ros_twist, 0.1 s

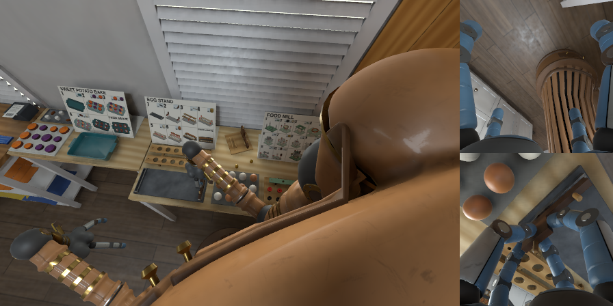R 486 -124 78, -2 -1 -100, 66 75 -2, 6, tips 0 -13 178, 36 0 178, 0 12 179, -35 0 178. L 435 417 131, 0 0 -100, 86 -50 0, 195, tips 0 110 179, 110 0 179, 0 -110 179, -110 0 179. Base. Camera 90 -36 991, 42 -28 -86, -56 -83 0

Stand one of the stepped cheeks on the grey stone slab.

right_twist: {linear: {x: 0.003, y: 0.000, z: 0.001}, angular: {x: 0.00, y: 0.00, z: 0.00}}
right_gripper: {position: 0.000}
right_thumb: {thumb_x: 0.000, thumb_y: -0.027, thumb_z: 0.014}
right_index: {index_x: 0.029, index_y: 0.001, index_z: 0.016}
right_middle: {middle_x: 0.000, middle_y: 0.022, middle_z: 0.014}
right_ring: {ring_x: -0.025, ring_y: 0.001, ring_z: 0.015}
left_twist: {linear: {x: 0.000, y: 0.000, z: 0.000}, angular: {x: 0.00, y: 0.00, z: 0.00}}
left_gripper: {position: 0.195}
left_thumb: {thumb_x: 0.000, thumb_y: 0.000, thumb_z: 0.000}
left_index: {index_x: 0.000, index_y: 0.000, index_z: 0.000}
left_middle: {middle_x: 0.000, middle_y: 0.000, middle_z: 0.000}
left_ring: {ring_x: 0.000, ring_y: 0.000, ring_z: 0.000}
cmd_vel: {linear: {x: 0.000, y: 0.000}, angular: {z: 0.00}}
